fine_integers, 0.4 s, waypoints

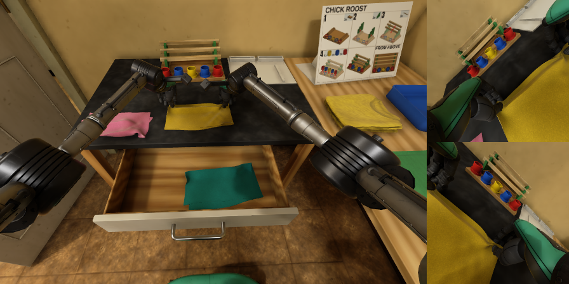R 723 -81 816, 7 0 -100, 99 16 7, 0, tips 16 41 122, 20 56 125, 4 57 124, -13 53 122, -27 55 109. L 721 119 824, 2 0 -100, -99 12 -2, 0, tips 15 -45 122, 20 -57 126, 4 -54 124, -12 -50 121, -27 -51 110. Base. Head -3 42. Camera 142 -4 1280, 64 -4 -76, -5 -100 1
72310,-8058,81565,20038,23467,691,49,1595,4132,12197,2040,5637,12493,413,5725,12449,-1258,5293,12174,-2750,5500,10926,72134,11926,82354,-20710,23402,-203,0,1515,-4509,12197,2022,-5666,12614,440,-5394,12393,-1220,-4993,12141,-2748,-5112,10962,0,0,0,-524,7329

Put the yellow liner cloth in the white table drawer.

71910,-8037,82765,20075,23528,596,0,1811,6255,11180,1994,4043,11895,451,4979,12118,-1257,5126,12172,-2744,5336,10925,71734,11947,82954,-20708,23401,-200,0,1821,-6695,11087,1959,-3748,11807,440,-4949,12158,-1221,-5076,12142,-2755,-5107,10962,29,-35,-6,-528,7327
